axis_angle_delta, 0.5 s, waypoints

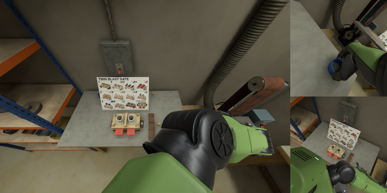R 58 -433 28, 0 0 -100, -39 -92 0, 49, tips 15 13 124, 24 77 126, 6 77 125, -10 41 59. Base. Head -49 52. Camera 100 -57 786, 41 -47 -78, -75 -66 0

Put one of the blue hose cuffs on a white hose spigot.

position: 0.0 0.0 2.4; rotation: 0.93 -0.24 -0.28 0.2; gripper: 3.5; thumb: 0.1 1.6 -0.2; index: -0.1 -0.8 -0.1; middle: 0.0 -0.7 -0.1; ring: 0.0 0.2 -0.3
base: 0.0 0.0 0.0
